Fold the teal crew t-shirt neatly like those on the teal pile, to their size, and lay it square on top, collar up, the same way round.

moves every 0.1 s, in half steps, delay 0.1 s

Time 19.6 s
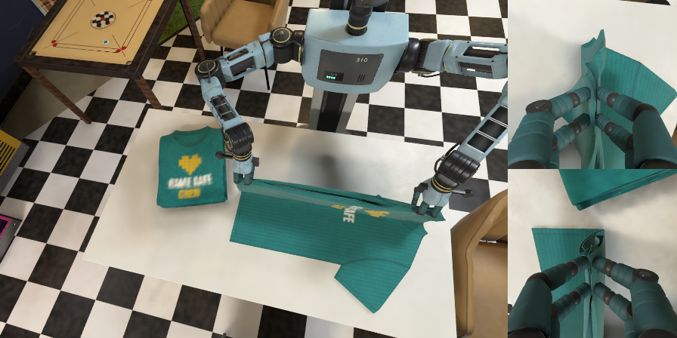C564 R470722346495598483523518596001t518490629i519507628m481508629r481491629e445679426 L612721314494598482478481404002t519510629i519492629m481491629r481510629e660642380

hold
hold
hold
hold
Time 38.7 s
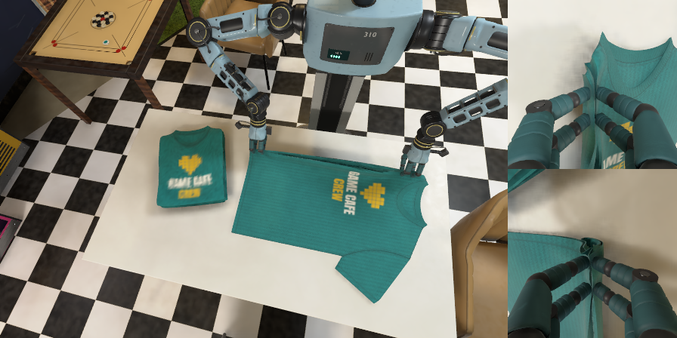C564 R481750391492594467523534591001t518489629i519506628m481508629r481491629e440661459 L622749360491594467479466408002t519510629i519492628m481492629r481510630e679645388

R507526532 L509526533
R504520526 L504518526
R502512517 L503510515
hold
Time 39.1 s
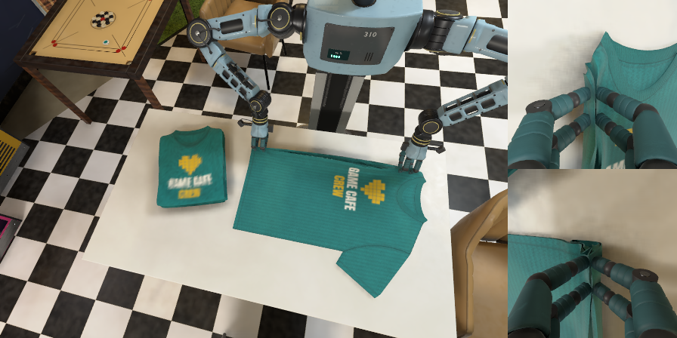C564 R482754396492594467523534591001t518489629i519506628m481508629r481491629e440662459 L623754364490594466479465409002t519510629i519492628m481492629r481510630e680649389

hold
L501500502
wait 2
R501498504t500518490i500476485m500474483r500527483 L501498504502500500500t500482490i500526483m500526483r500471481
R501496506502500499500t500503497i500494496m500492495r500509494 L503496507504500499500t500497498i500508496m500508495r500489494
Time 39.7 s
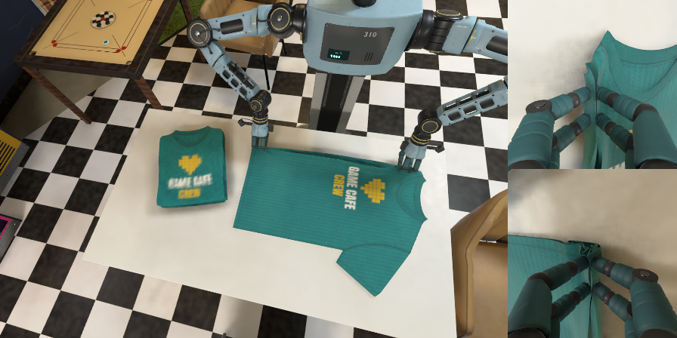C564 R482755396492594467523534591001t518489629i519507628m481508629r481491629e440662460 L624754365490594466479465409002t519510629i519492628m481492629r481510630e680649389

R500496508504500499500t500484502i500518503m500516502r500485502 L502494509t500516502i500484503m500484502r500513501
R500496510506500499500t500478501i500526503m500525502r500476502 L502494509507500497500t500522502i500475503m500476502r500522501
R502496511506500499500t500477502i500530503m500528502r500473502 L502494509t500524501i500472502m500473502r500525501
R502496511506500499500t500488500i500517501m500517501r500483501 L502496509507500497500t500513500i500482501m500483501r500517501
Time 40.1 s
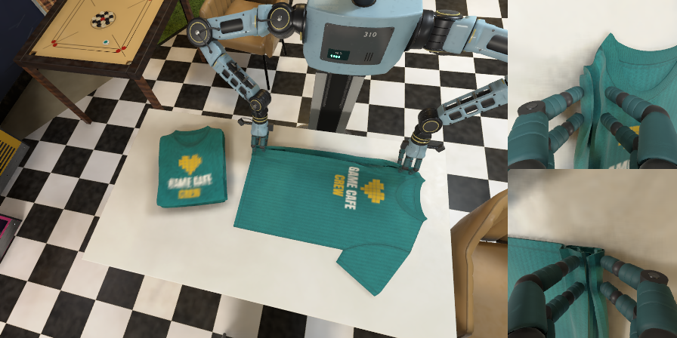C564 R482754398492595469523532592040t518470631i519527631m481527631r481473631e440661460 L624753366491595469479468408041t518530631i519473631m481473631r481527631e680648389

Rt500497500m500507500r500494500 Lt500504500i500493500m500493500r500507500
Ri500501500m500501500 L501498504t500499500i500499500m500499500r500501500
R501498502 Li500501500m500501500
Lt500499500
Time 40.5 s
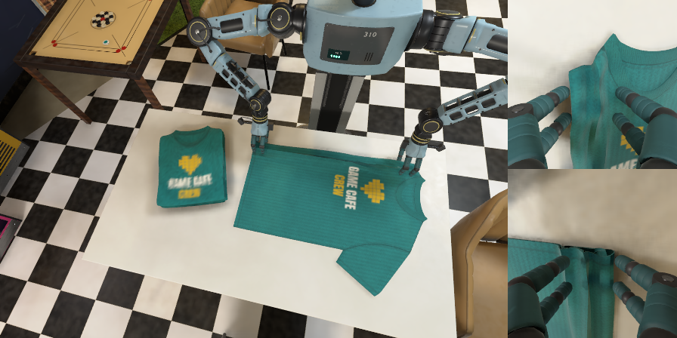C564 R482754398492595471523530593051t518467631i519534631m481534631r481467631e440661460 L624753367492595471479470407051t518534631i519466631m481466631r481534631e680647389

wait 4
L501498504
hold
hold
hold
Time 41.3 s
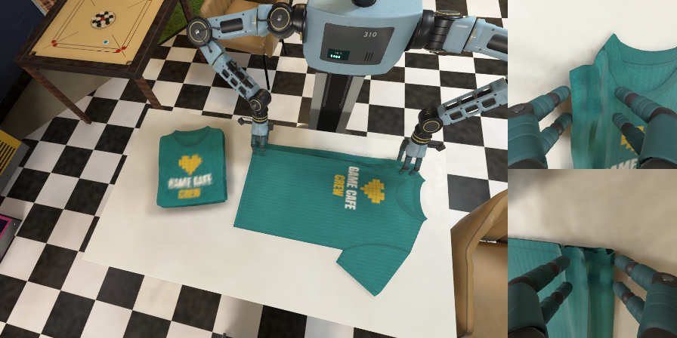C564 R482754398492595471523530593050t518467631i519534631m481534631r481467631e440661460 L624753367492595471479470407051t518533631i519467631m481467631r481534631e680647389

hold
R501482504505500497500t500494500i500506500m500506500r500494500 L501482504504500501500t500506500i500494500m500494500r500506500e501480504
R501460506511500496500t500490500i500509500m500509500r500490500 L501464506506500499500t500510500i500490500m500490500r500510500
R501436504517500496500r500491500 L500444508513500499500t500509500i500491500r500509500
R499422496522500495500 L498436510515500495500
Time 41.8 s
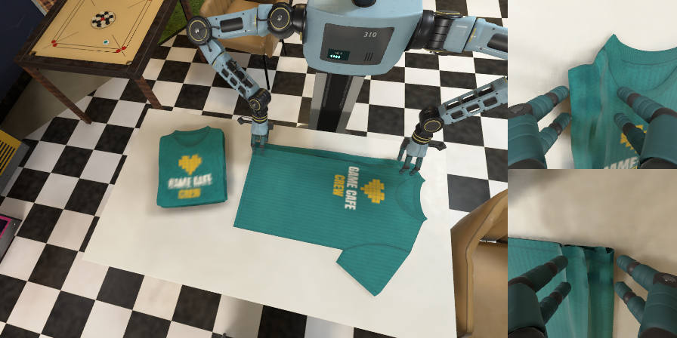C564 R482751399493596474523527594062t518460631i519539631m481539631r481461631e440659461 L624750367492596473479472406063t518540631i519461631m481461631r481539631e680643390

R496418474522500495500m500503500 L499438506515500495500
R490420446522500495500 L498446500514500495500e473426492
R487426415519498496500 L499456496513500497500
R484434394517498496500 L497464493513500497500
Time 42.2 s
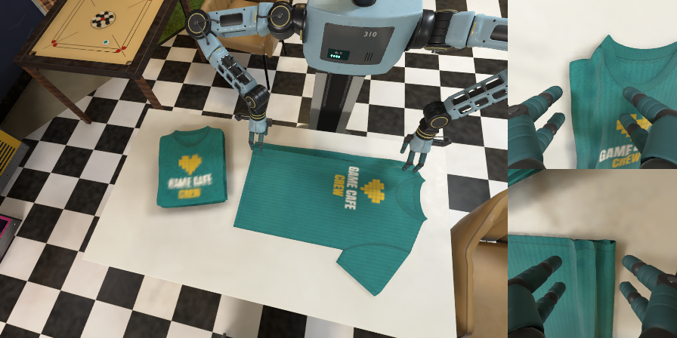C564 R481739395496599485524516596069t518457631i519542631m481543631r481457631e440658458 L624741368494598480478479405070t518543631i519457631m481457631r481543631e677632390

R481448379515498495500e504520396 L498468491513500497500
R481460377514500495500e511520392 L496468491511500496500
R479474378511500496500 L496468489511500498500
R480482384 L495470486509500498500
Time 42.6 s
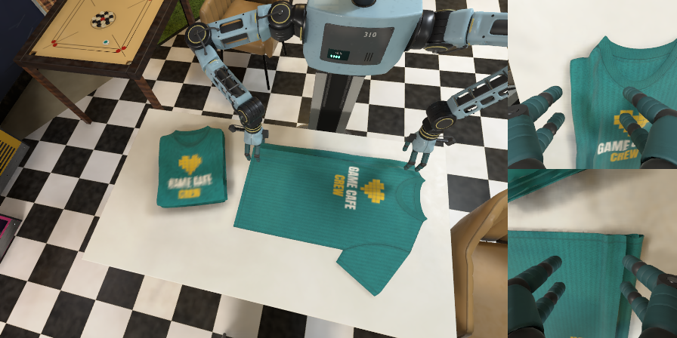C564 R478731377498600494524506597069t518457631i519543631m481543631r481457631e441662442 L623736366495599487478486404070t518543631i519457631m481457631r481543631e673625389

R479488386506500499500 L497470487509500498500e474464496
R479490388 L495470485507500497500e476468498
R477494386504500501500 L495470485507500497500e478470499
R477496388504500501500 L494472482506500499500e484478500
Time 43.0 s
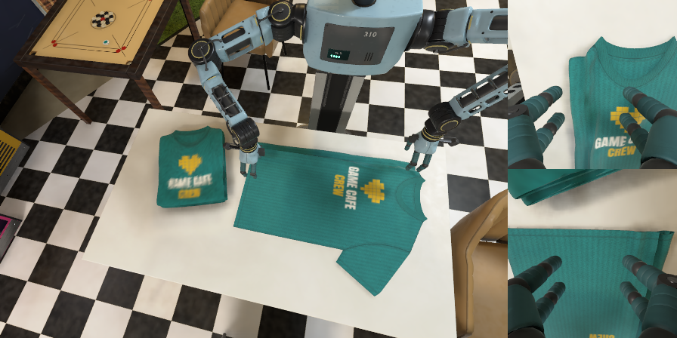C564 R475729359499600498523502597069t518457631i519543631m481543631r481457631e446665428 L623731364496600491478490403070t518543631i519457631m481457631r481543631e669620389

R477500394 L496474483508500500500
R479500403502500500500 L495478485506500499500
R483500422 L497482487506500499500
R485500441 L498486491
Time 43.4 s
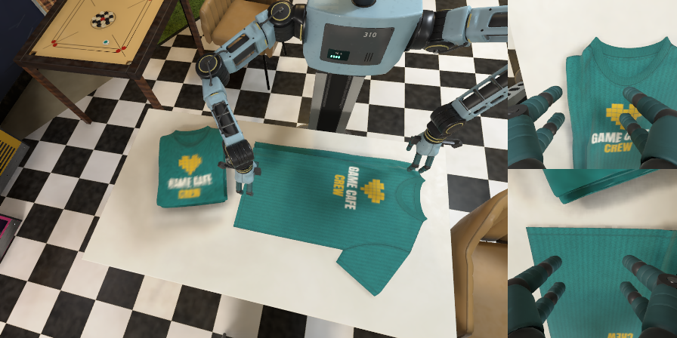C564 R472729343500600502523498597069t518457631i519543631m481543631r481457631e453666414 L622728361497600495478494403070t518543631i519457631m481457631r481543631e668618389

R490500465500502502500
hold
hold
hold
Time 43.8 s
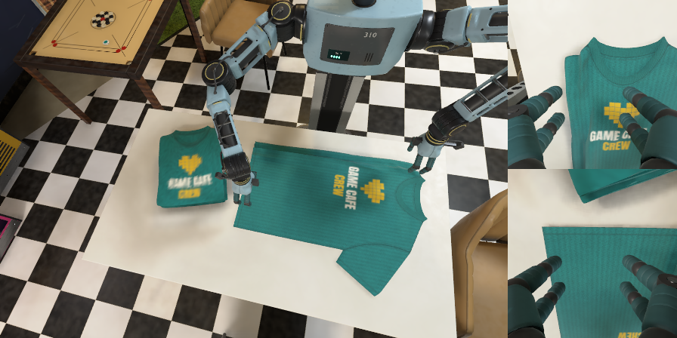C564 R471729336500600502524498597069t518457631i519543631m481543631r481457631e456666411 L622726360497600496478496403070t518543631i519457631m481457631r481543631e668618389

hold
R500500502
hold
L505498495498498500500
L517492481496494499500
L537484457490486500500e526510522
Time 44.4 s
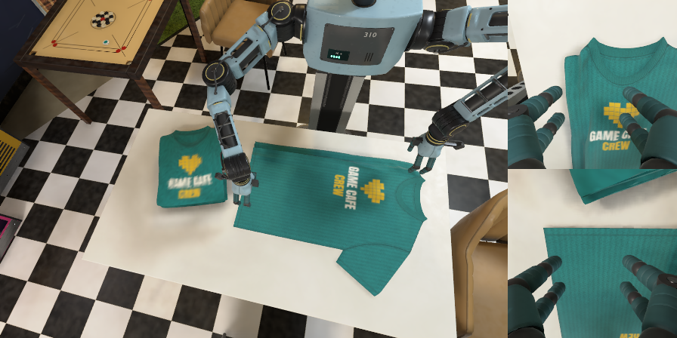C564 R470729336500600502524498597069t518457631i519543631m481543631r481457631e456666411 L622726359497600496479495402070t518543631i519457631m481457631r481543631e668618389

L560476436485478501500e542518539
L585470417481470502500e560532553
L608468408479462501500e569548563
L624472408481456504500e574570569
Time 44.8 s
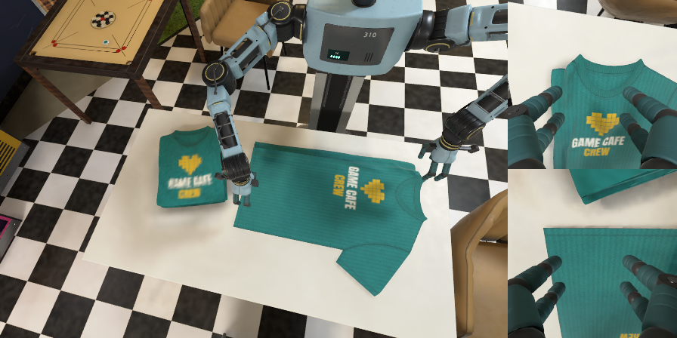C564 R470729336500600502524498597069t518457631i519543631m481543631r481457631e456666411 L633722348497599487492487401070t518543631i519457631m481457631r481543631e676621397

L631486413484454507500e574594569
L626506427489456512500e566620559
L605530438496460516500e554642543
L568556448504468519500e535658518
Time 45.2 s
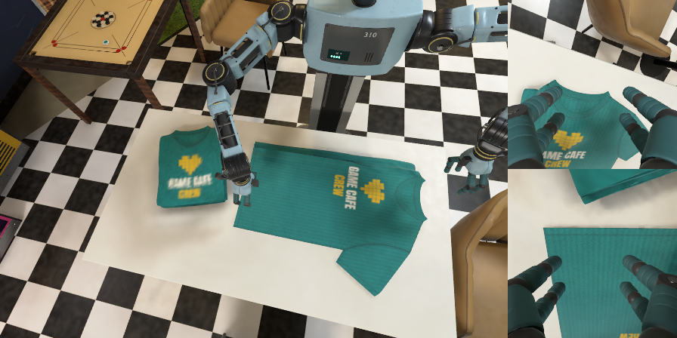C564 R470729336500600502524498597069t518457631i519543631m481543631r481457631e456666411 L652721335495598480516481403070t518543631i519457631m481457631r481543631e687637407

L522576452512480521500e511670488
L471586450516496520500e482668455
L420584445520510519500e454652424
L379570439520526513500e427630397
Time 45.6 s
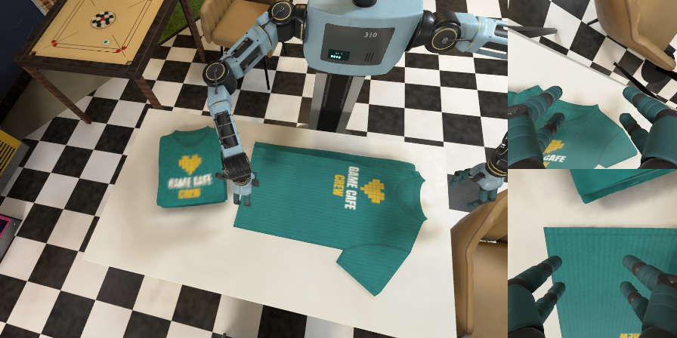C564 R471729336499600502524498597069t518457631i519543631m481543631r481457631e456666411 L653733328485598487525491404070t518543631i519457631m481457631r481543631e687661404

L351546433517536506500e407598380
L340518430513544497500e392564372
L344490431509546490500e385532375
L355468435504546482500e384504383
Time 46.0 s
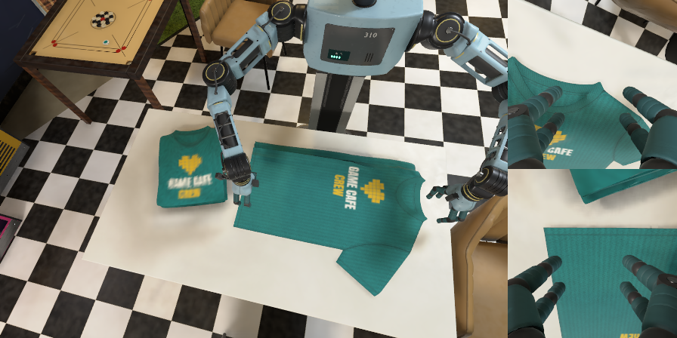C564 R470729336499600502524498597069t518457631i519543631m481543631r481457631e456666411 L631739317481598500505501400070t518543631i519457631m481457631r481543631e673674386

L376452442501544480500e390482398
L399444450497538477500e401470415
L422444457495532478500e416466435
L444452468496522483500e433470452
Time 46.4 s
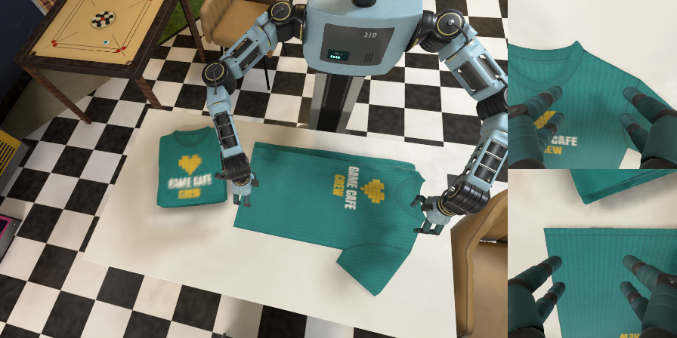C564 R470729336499600502524498597069t518457631i519543631m481543631r481457631e456666411 L614732308492600503484502401070t518543631i519457631m481457631r481543631e658671372

L464464479497514487500
L482478490497508493500
hold
hold
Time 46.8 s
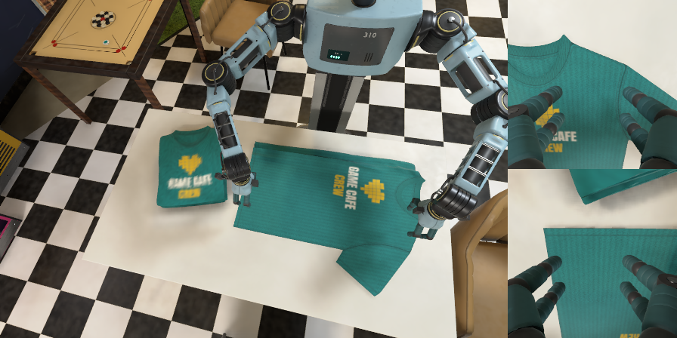C564 R470729336500600502524498597069t518457631i519543631m481543631r481457631e456666411 L609728305498600502478502403070t518543631i519457631m481457631r481543631e653668368

hold
hold
R500502502 L500504502
R500514502e503512497 L500514502e497516497
R501532502e503530497 L500532502e497534497
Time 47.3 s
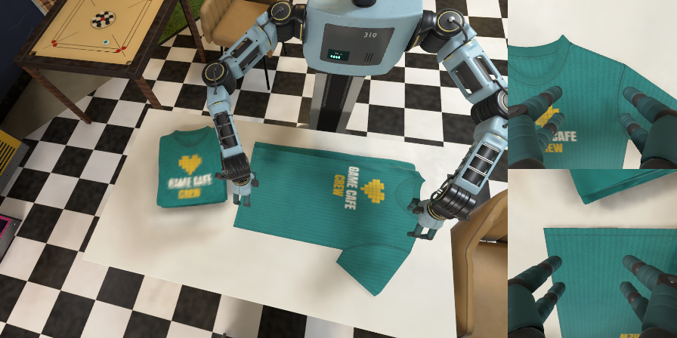C564 R470730336500600502524498597069t518457631i519543631m481543631r481457631e456667411 L609728305498600502478501403070t518543631i519457631m481457631r481543631e653669368

R501552502e503550497 L501552502e496554499
R500566502e505562497 L501566502e494564499
R500568502e505564497 L501570502e494564499
R500566502e505564497 L500566502e494562499
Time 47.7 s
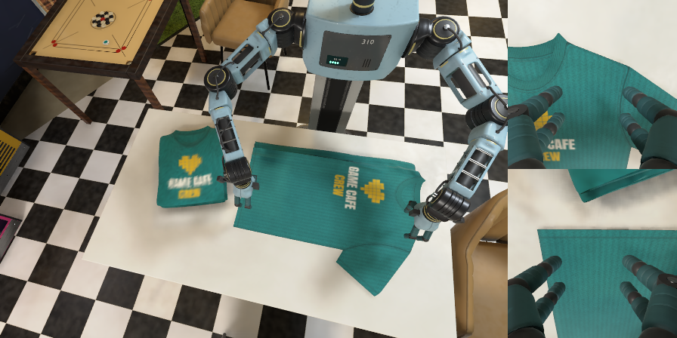C564 R470739336500600502524498597069t518457631i519543631m481543631r481457631e456675411 L609737305498600502478501403070t518543631i519457631m481457631r481543631e652677368

R501560504e503560497 L501560504e496560499
R501556504e503558497 L501556504e496558499
R501554502e503556497 L501552504e496556499
R500546502e501552496 L500544502e497552497
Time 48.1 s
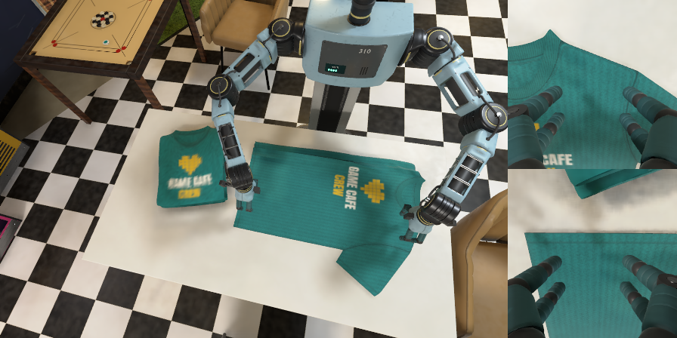C564 R470748336500600502524498597069t518457631i519543631m481543631r481457631e456683411 L609747305498600502478501403070t518543631i519457631m481457631r481543631e653686368

Re501540496 L500528502e497540497
R500514502
hold
hold
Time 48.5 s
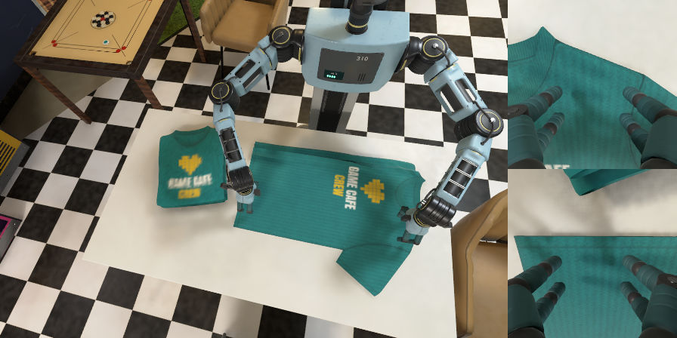C564 R470752336500600502524498597069t518457631i519543631m481543631r481457631e456688411 L609750305498600502478501403070t518543631i519457631m481457631r481543631e653691368

hold
R501504502 L501504502
R501508502 L501510502
R501514502 L501516502
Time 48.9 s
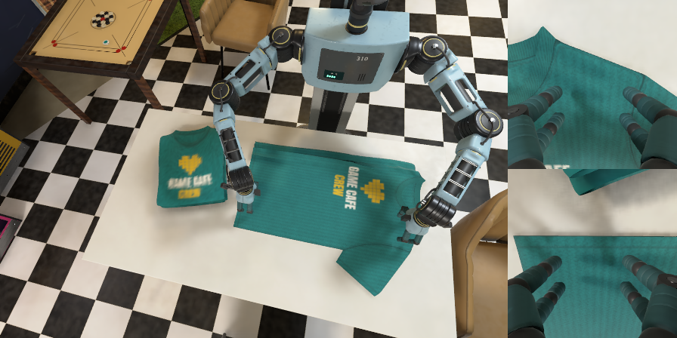C564 R470752336500600502524498597069t518457631i519543631m481543631r481457631e456688411 L609751305498600502478501403070t518543631i519457631m481457631r481543631e653691368

R501518502 L501520502
R501522504 L500522502
R501522504 L500524502
R499522504 L500522502
